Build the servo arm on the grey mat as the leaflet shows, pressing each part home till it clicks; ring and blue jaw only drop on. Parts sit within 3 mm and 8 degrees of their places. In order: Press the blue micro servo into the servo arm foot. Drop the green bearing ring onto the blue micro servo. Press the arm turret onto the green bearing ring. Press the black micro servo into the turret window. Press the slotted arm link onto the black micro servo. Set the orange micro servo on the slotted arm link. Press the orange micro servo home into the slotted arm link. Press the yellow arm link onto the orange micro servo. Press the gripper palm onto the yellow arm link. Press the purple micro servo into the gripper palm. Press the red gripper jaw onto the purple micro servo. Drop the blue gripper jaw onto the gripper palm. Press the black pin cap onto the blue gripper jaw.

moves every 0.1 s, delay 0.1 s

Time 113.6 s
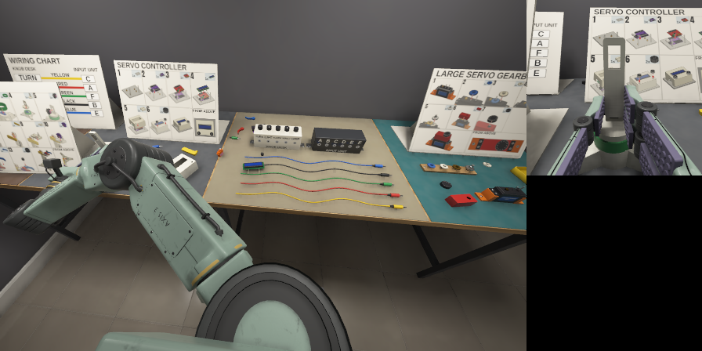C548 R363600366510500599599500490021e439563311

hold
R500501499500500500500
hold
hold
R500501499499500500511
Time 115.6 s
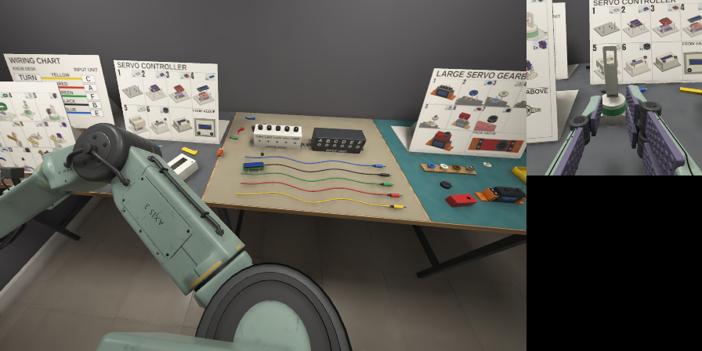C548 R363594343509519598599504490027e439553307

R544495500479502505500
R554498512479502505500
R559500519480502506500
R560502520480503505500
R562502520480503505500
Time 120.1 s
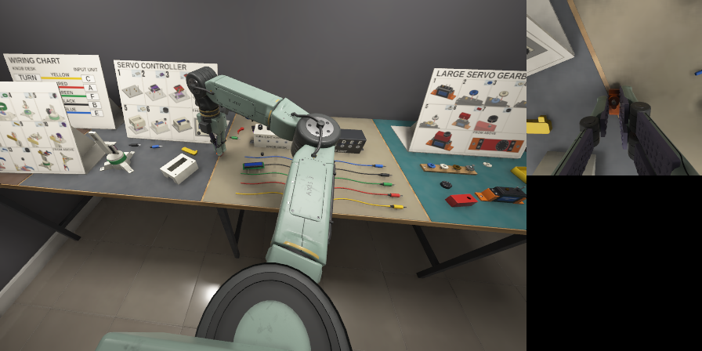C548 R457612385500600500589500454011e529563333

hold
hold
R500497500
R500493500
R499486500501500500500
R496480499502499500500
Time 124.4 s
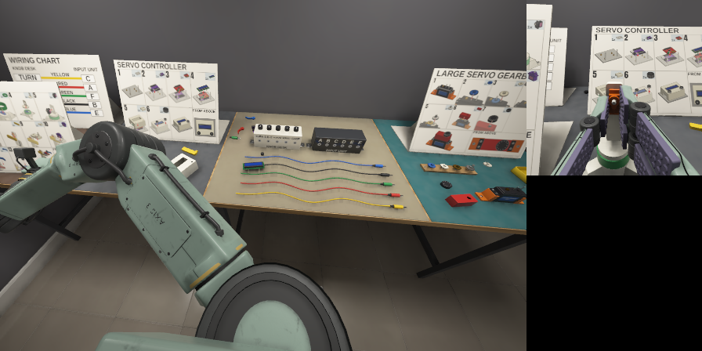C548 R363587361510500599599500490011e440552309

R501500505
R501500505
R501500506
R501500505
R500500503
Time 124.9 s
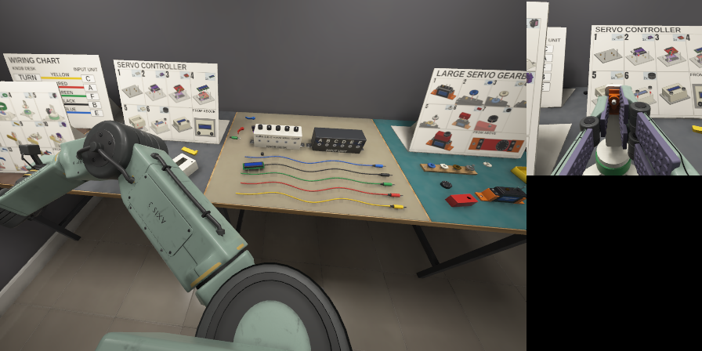C548 R363587364510500600600500490011e441553310

R501500503
R501500504
R501500505
R500500500
hold
hold
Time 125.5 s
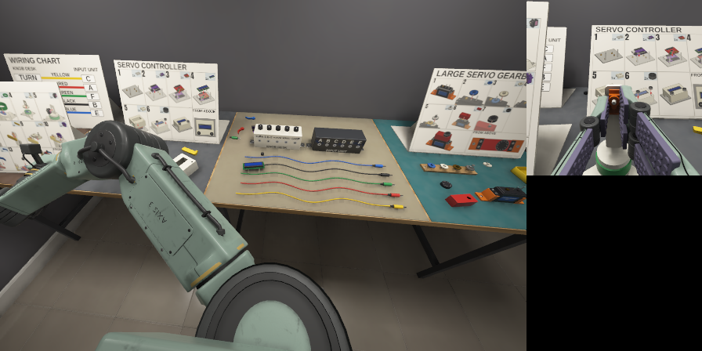C548 R363587364510501600600500490011e441553310

hold
hold
hold
R501500501500500500512
hold
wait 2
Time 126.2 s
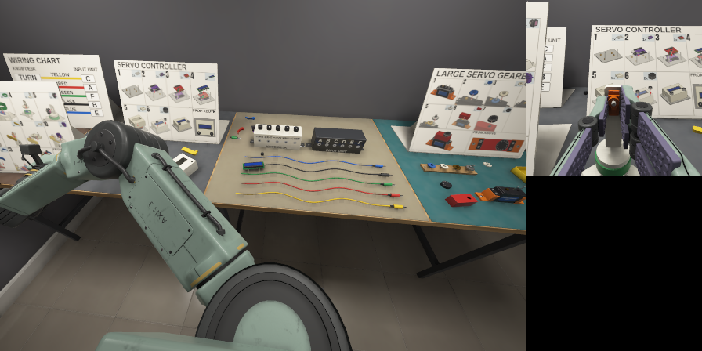C548 R363587364510500600600500490017e441553310

hold
R499500497
R499500493
R499500487500500501500
R499499484498500503500
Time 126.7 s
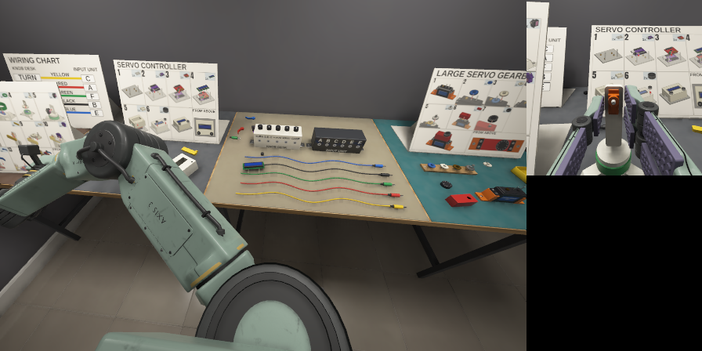C548 R363587363510500600600500490023e441552309

R499498485494499509500
R501496490490499516516
R504494498484499523500
R505491504479500529500
R506489507476502532500
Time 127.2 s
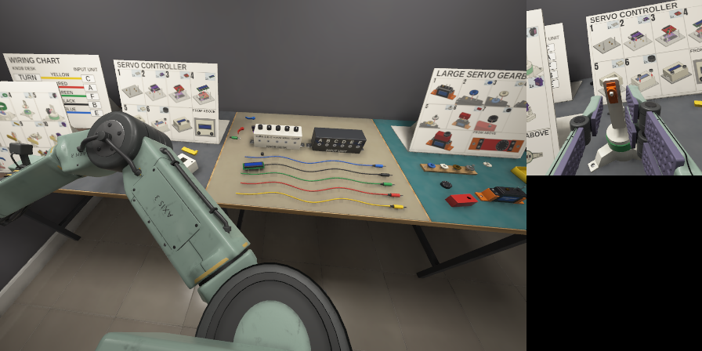C548 R364586357506517598597520490030e445549312

R506490507474504532500
R506491508474507530500
R506490508473510529500
R505491507472512526500
R506490508471514525500
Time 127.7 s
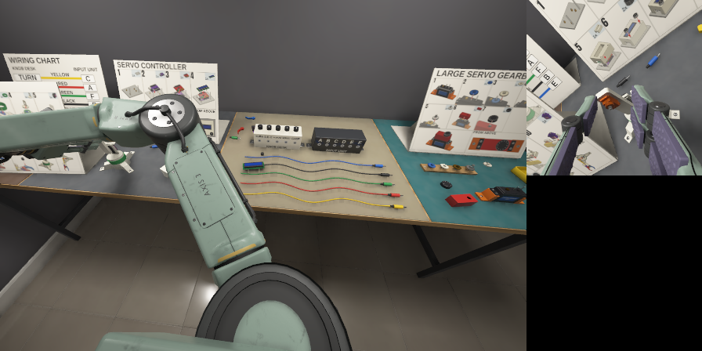C548 R367580360493560580570560461039e461548323

R506490508470517523500
R506490507470518520500
R506490506470520517500
R506490506470521515500
R505491506470521513500
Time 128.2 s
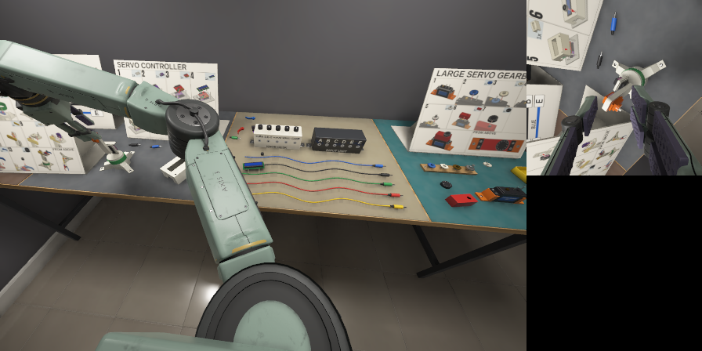C548 R370574364482589541526545414039e465552326

R504494506473519510500
R503498504478516506500
R501502503485511502500
R499504501491506500500
R499505500
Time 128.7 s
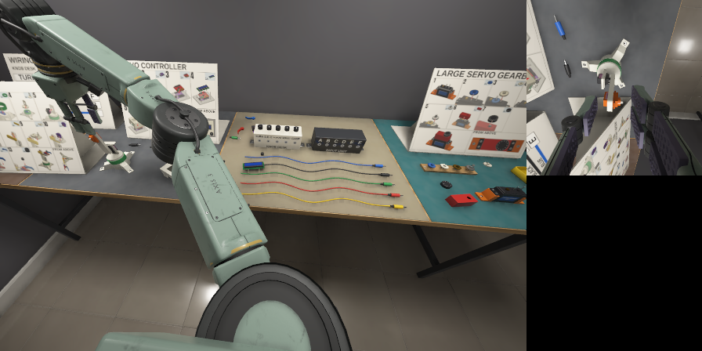C548 R372572367474597505491503400039e458552323

hold
R500501501500500500500
hold
hold
R499502500
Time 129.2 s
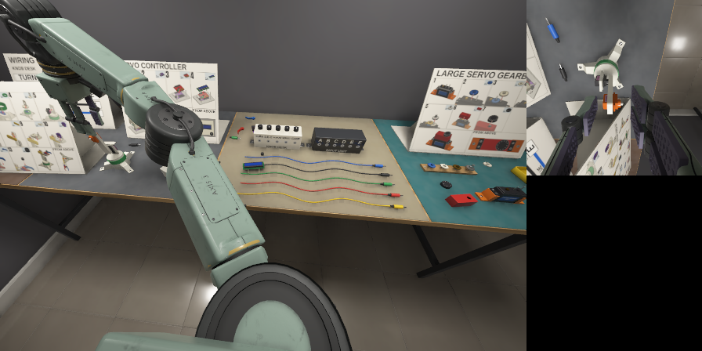C548 R372573367475597502490499401039e457552322

R498505499
R497507499
R497508500
R496512500501500500500
R496516501
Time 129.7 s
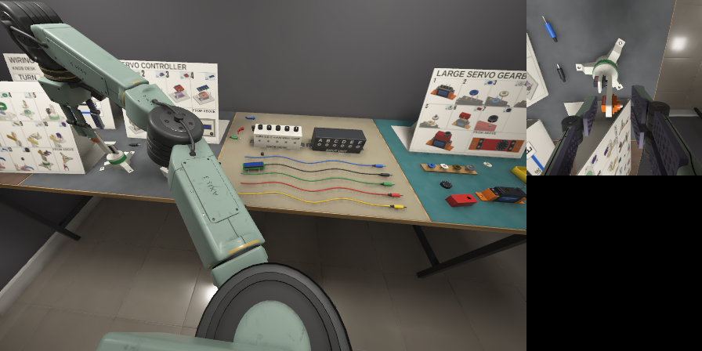C548 R371576367475597502490499401039e457553322

R496515501
R497512501
R498507500
hold
R500501500
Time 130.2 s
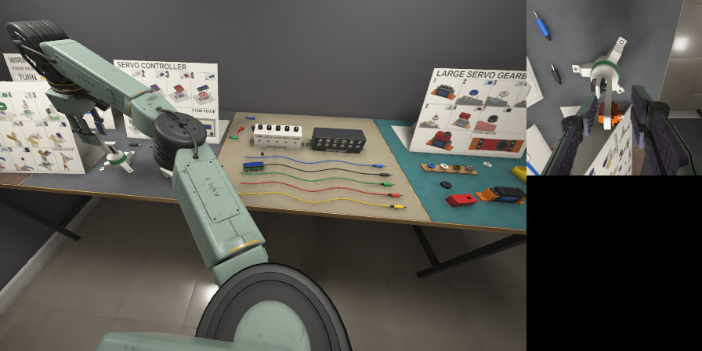C548 R369583367475597503490500401039e457557324

R500501500500500500461
hold
hold
hold
hold
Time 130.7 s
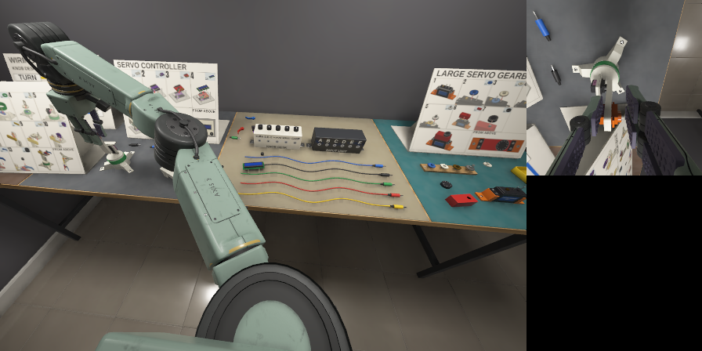C548 R369583367475597503489500401023e457558324

hold
hold
hold
R500500500500501500500
hold
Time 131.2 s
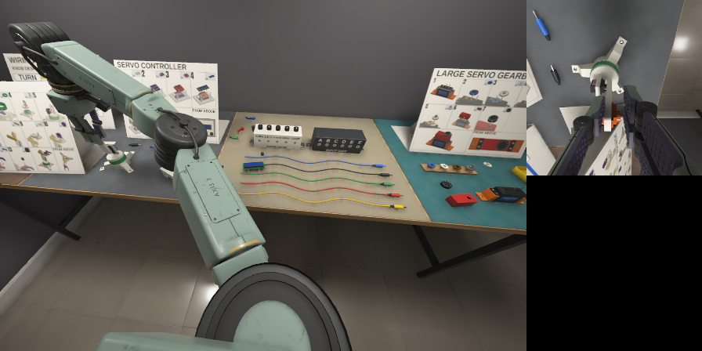C548 R369583367475597503490500401021e457558324

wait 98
R500500500500500500516
hold
hold
hold
hold
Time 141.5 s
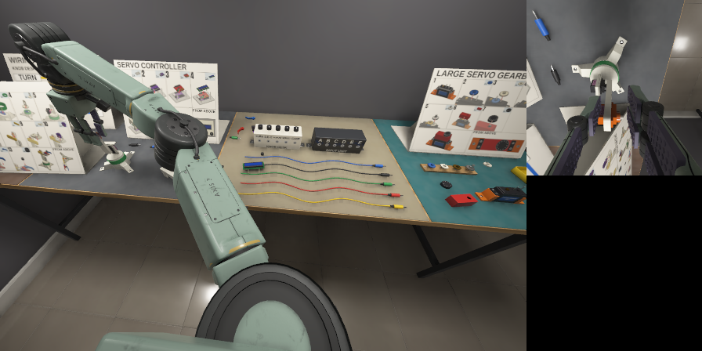C548 R369583367474597503490500401035e457558324

hold
R500499500
R501497500
R502493500
R504487500
R505483500500499500500
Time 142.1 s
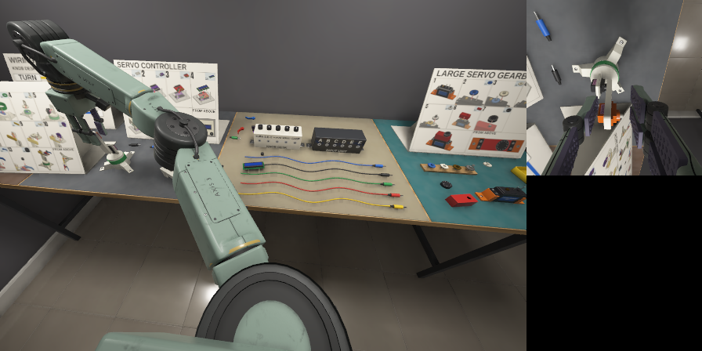C548 R369582367475597503490500401037e457557324

R508482501501495499500
R512487503503488498496
R517496507505478497500
R522504511507469496500
R525511514509461495500
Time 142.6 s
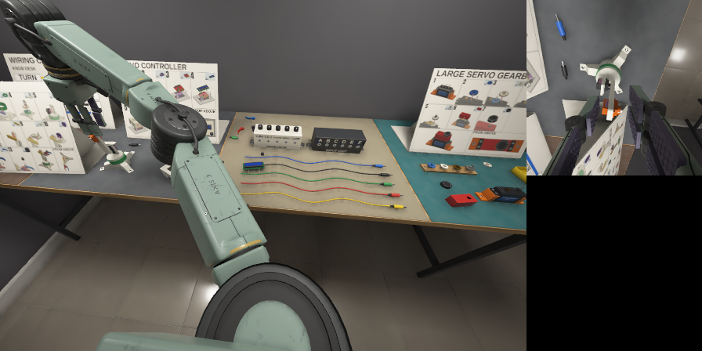C548 R375575368477597503508504400033e459553324

R527515516509456495500
R527516515508454495500
R527516515507455495500
R528516515507454495500
R528516515506454495500
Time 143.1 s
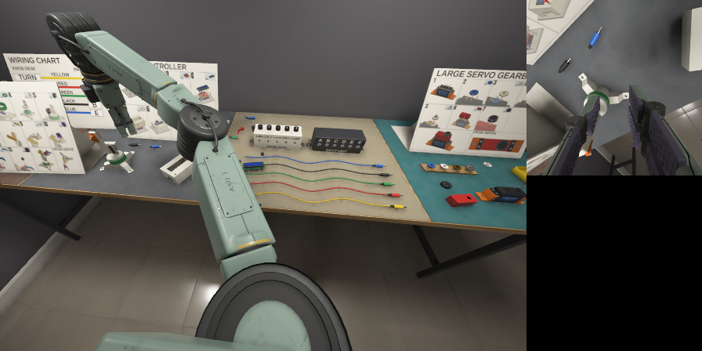C548 R389582376484599502577514437033e469556329

R528516516506453495500
R528516516505453495500
R527516515504454495500
R527516515503453495500
R527516515503453495500
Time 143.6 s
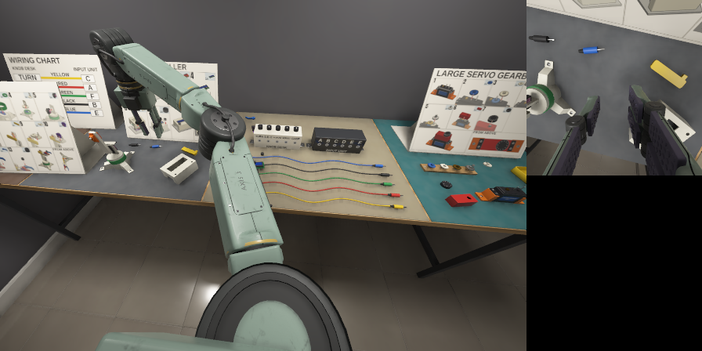C548 R404591384491600501598508518033e477560333

R527516515502454495500
R524517514501460496500e509510504
R520518511500467497500
R514519508500477498500
R508517504501486499500
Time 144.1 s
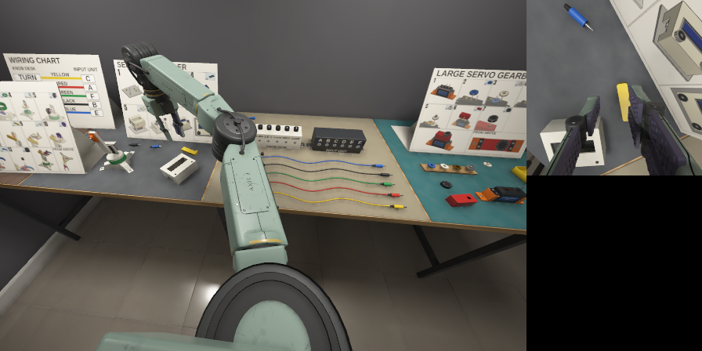C548 R417600392499600500558501581033e483564335

R503513501
R501507500
R499503500
hold
hold
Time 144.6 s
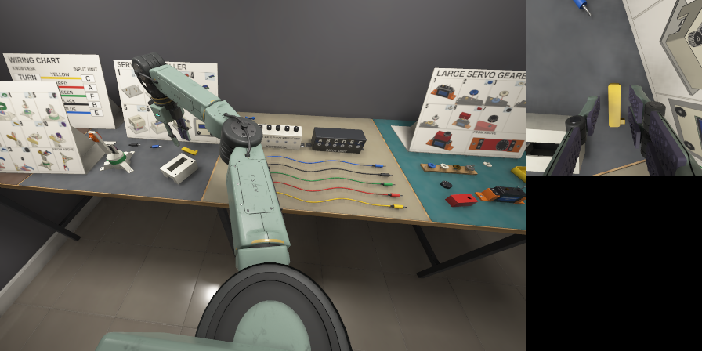C548 R419605393500600500548500588033e486567336

R500501500
R500504500
R500509500499499499500
R500513500
R500514500
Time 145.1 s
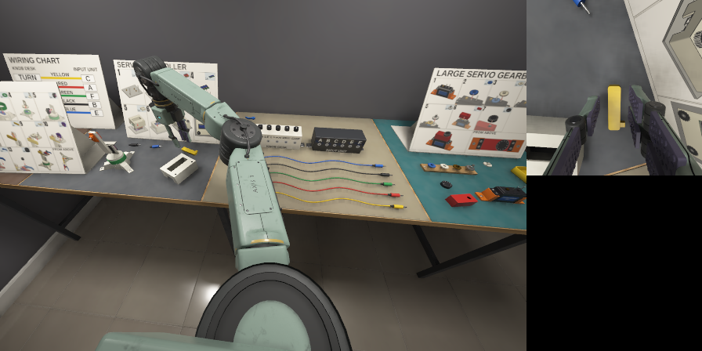C548 R419608393500600500547500588033e486568336

R501513500
R501512500
R500510500
R500508500
R500505500
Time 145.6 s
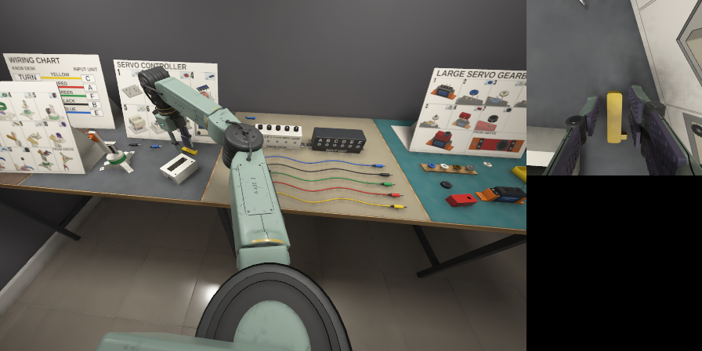C548 R419615393500600499547500588033e487571337

R500503500
hold
R500500500500500500466
hold
hold
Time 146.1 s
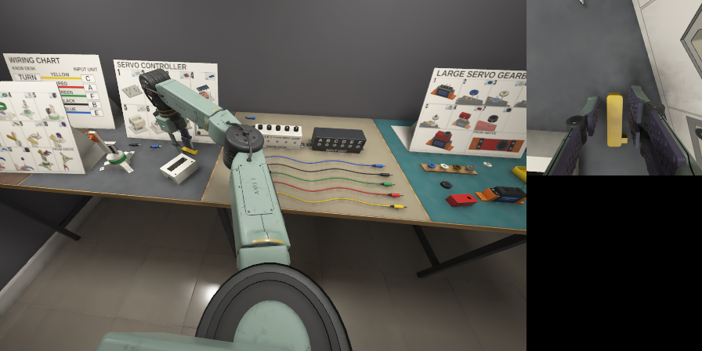C548 R419616393500600500547500588030e487572337

hold
hold
hold
hold
hold
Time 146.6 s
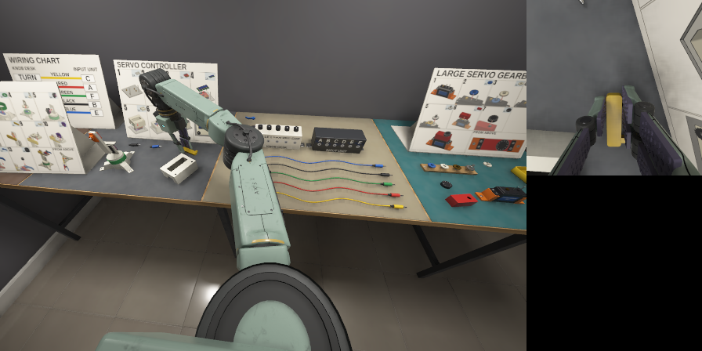C548 R419616393500600500547500588017e487572337

hold
hold
R500497500
R500494500
R500487500501500500500
R500480500502500500500
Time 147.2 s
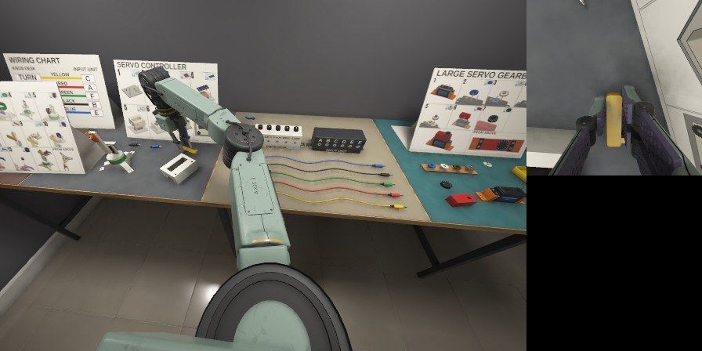C548 R419614393500600500547500588017e487572337

R500471500506499499500
R500464501511497498500
R498459500517496498500
R494459497521495497500
R486467490524494496500e510483498
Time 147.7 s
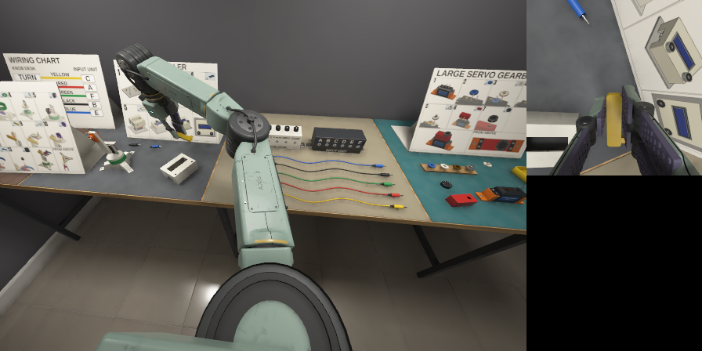C548 R418596393502598520543481588017e490563336

R477477483524494495500
R468488476525495494500
R463495472524495494500
R459499468525495494500
R459499468525495493500
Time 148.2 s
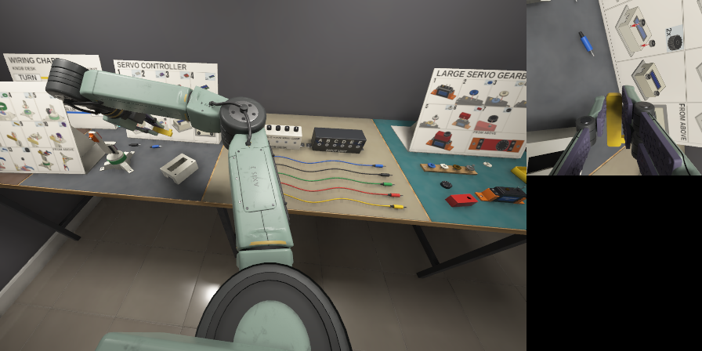C548 R403587381507578562530439573017e489555334

R460498469524496493500
R460498469524496493500
R459498468525496492500
R459498467525497492500
R459499467525498492500e444499468
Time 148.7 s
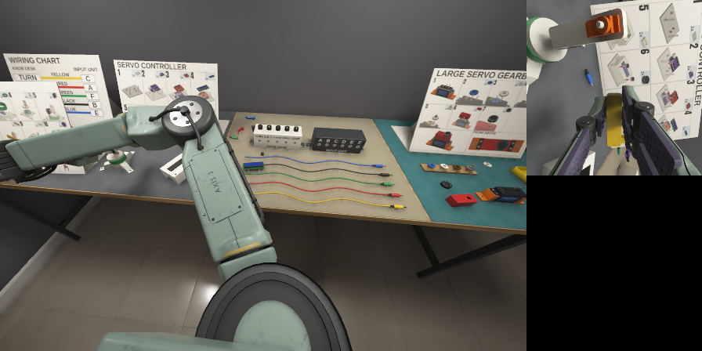C548 R381586364510541591515409539017e466551327

R461499470524498492500e447501465
R467498478520499493500e457502467
R475498488516499494500e467503472
R485498500510499496500e482501483
R494499508505499498500e494502495
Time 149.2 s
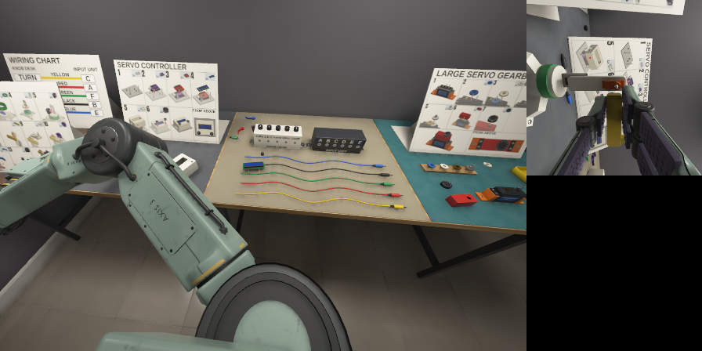C548 R364585353511503599502400503017e441552310

R499500510
R500501508
hold
hold
hold
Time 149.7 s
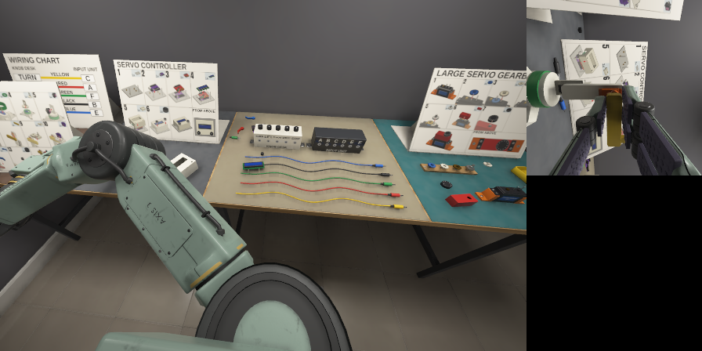C548 R363585357510500599501400500017e440552309

R500500501
R500500504
R501500506
R501500506
R501500505
R501500505
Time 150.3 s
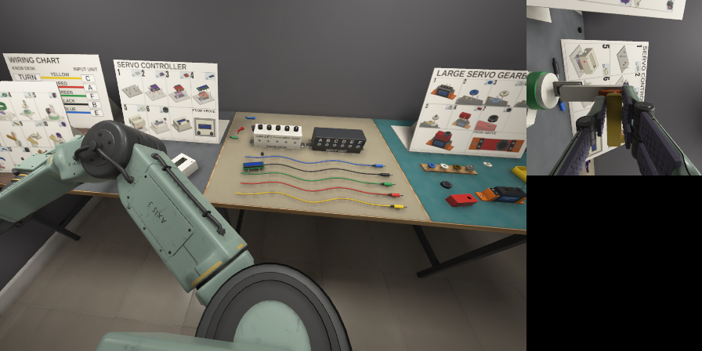C548 R363585359510500599501400500017e440552309

R501500505
R500500504
R500500503
R500500503
R501500503
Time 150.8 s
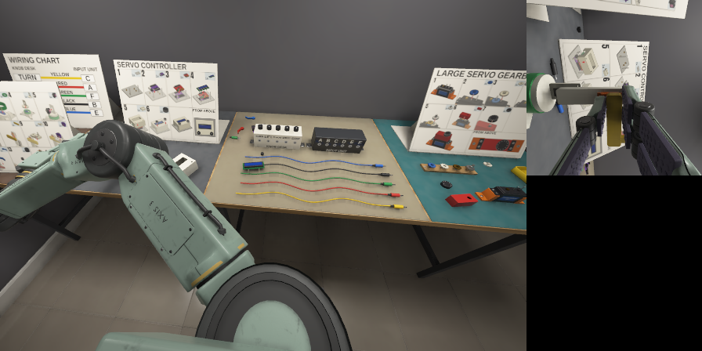C548 R363585361510500599501400500017e441553310

R501500503
R501500504
hold
R500501500
hold
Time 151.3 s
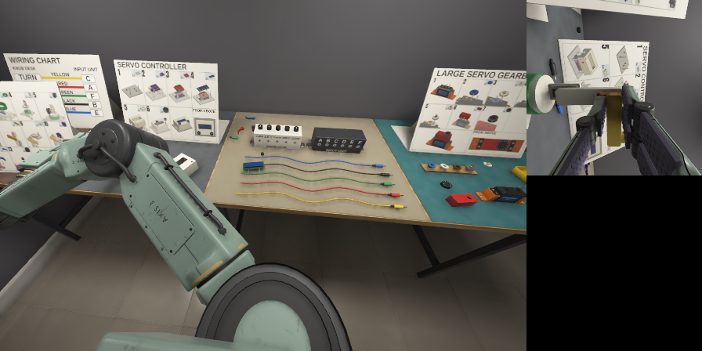C548 R363585361510500599501400500017e441552310

hold
hold
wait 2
R501503502499501500500
R501505503
R501508504498500499500
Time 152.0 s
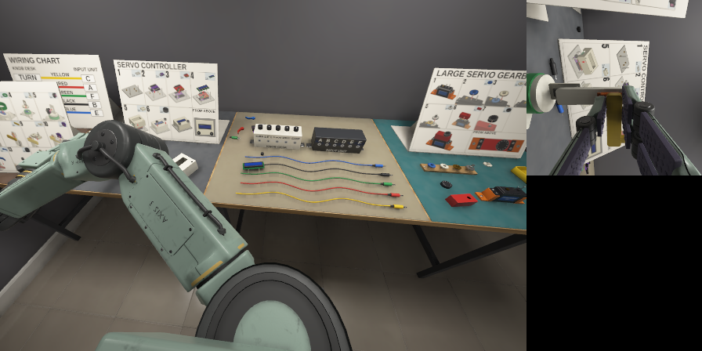C548 R363585361511501599501400500017e441553310

R501510505497500499500
R501512506496500499500
R501514507
R501515507496500499500
hold
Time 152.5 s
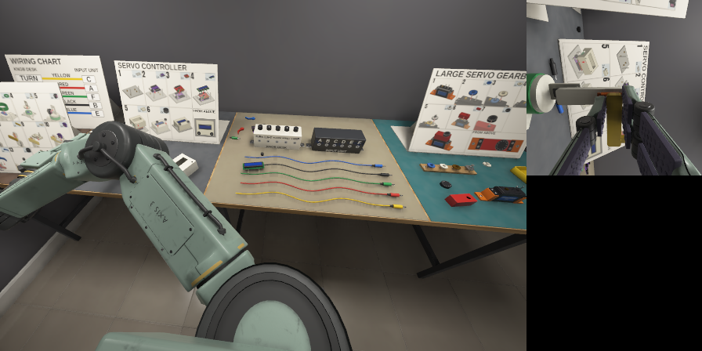C548 R363585362511500599501400500017e440553311

hold
R501517509493501498500
R501518510491501498500
R502520512490500498500
R502522513491500498500
R502523513492500498500
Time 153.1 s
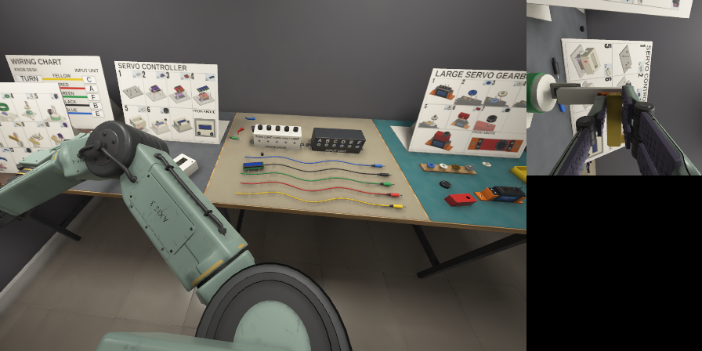C548 R363585363511504599500400504017e441553311

R502523512
hold
hold
R503524514492500497500
R503524516
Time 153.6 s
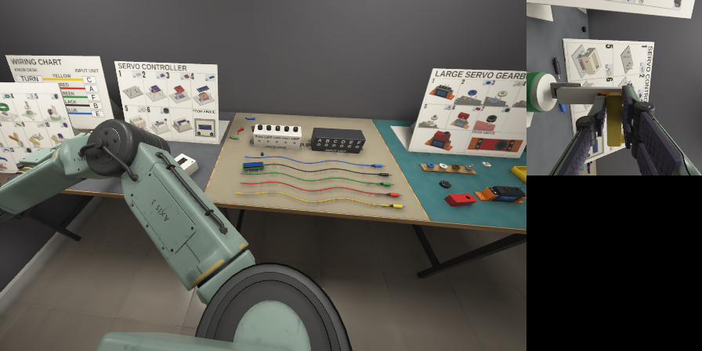C548 R363585363510505599500400505017e441553312

R503524515492501498500
hold
hold
R504525516
R504526517
hold
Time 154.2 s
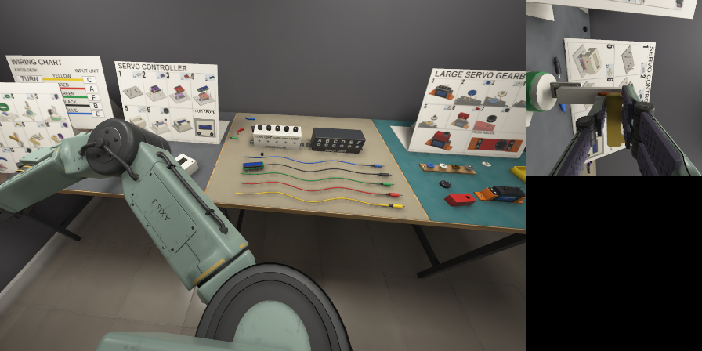C548 R363585363510506599500400506017e441553312

R504526516492501498500
hold
hold
R504527517
hold
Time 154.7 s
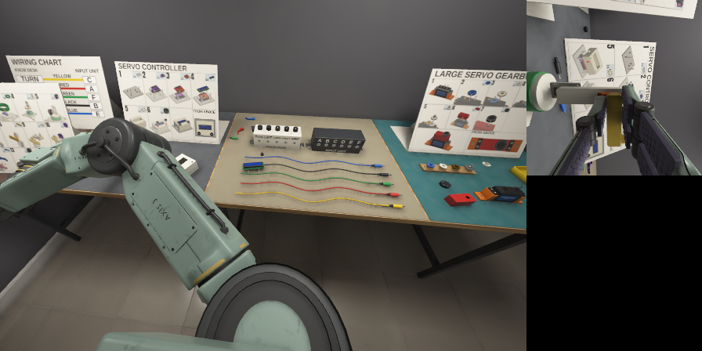C548 R363585364510507599500400507017e441553312

hold
hold
hold
R504524513494501498500
R503521510496501499500
R502518508497500499500
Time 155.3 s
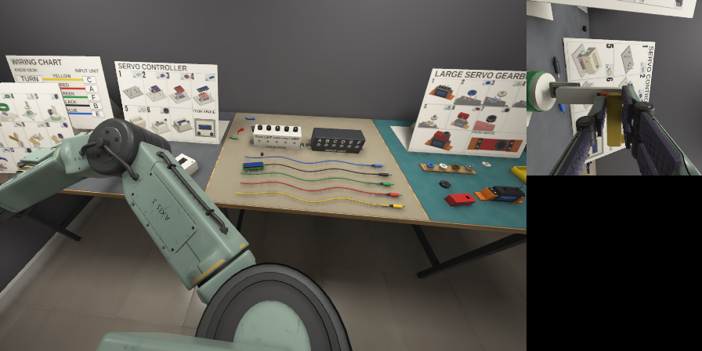C548 R363585363511505599500400505017e441553312

R502514506497500499500
R501511504499501499500
R500508501500501500500
R500504499501500500500
R500501498501500500500
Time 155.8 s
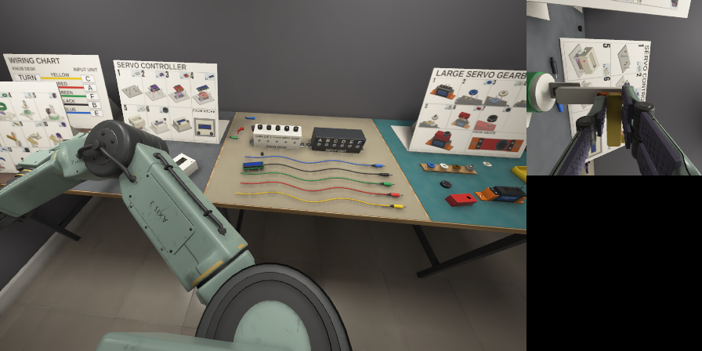C548 R363585361511501599500400501017e441553310

R500500498
R500500498500500501500
hold
R500500499500500500500
hold
hold
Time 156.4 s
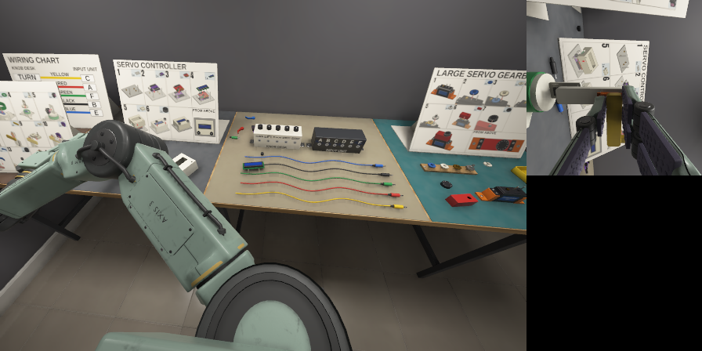C548 R364585361511500599500400500017e441552310

R499500498500500500511
hold
hold
hold
hold
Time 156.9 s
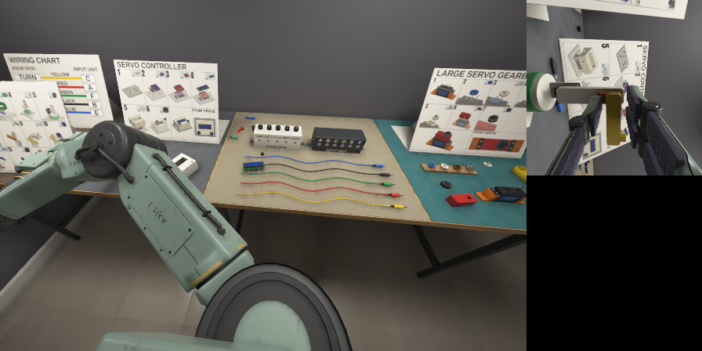C548 R363585360511500599500400500028e441553309

hold
R500500499
R500500497
R499500491
R499501485
R501501481497500501522
R505500480492500501500
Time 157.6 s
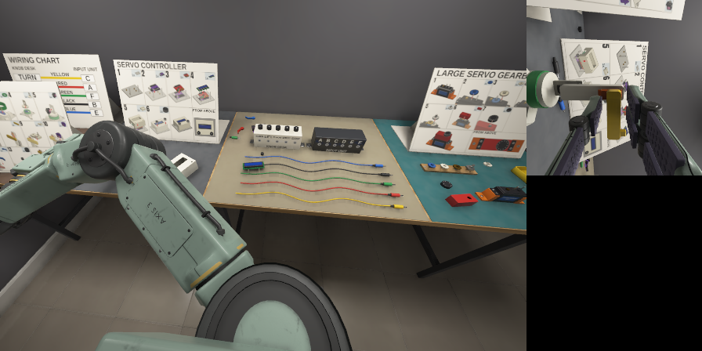C548 R363585357511500599500400500028e440552309

R510500481486500501500
R516501483481500501500
R519501484478500501500
R520501484476500502500
R521501483474501502500
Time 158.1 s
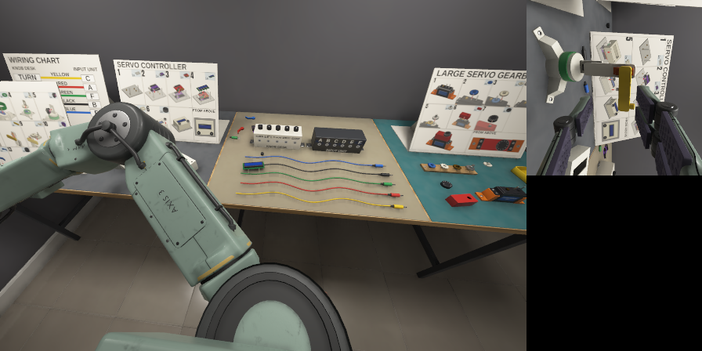C548 R369585347510527596502404527050e447546313

R521501483474501502500
R521501484474500501500
R521501484474500501500
R521501483474500502500
R521501483475500502500
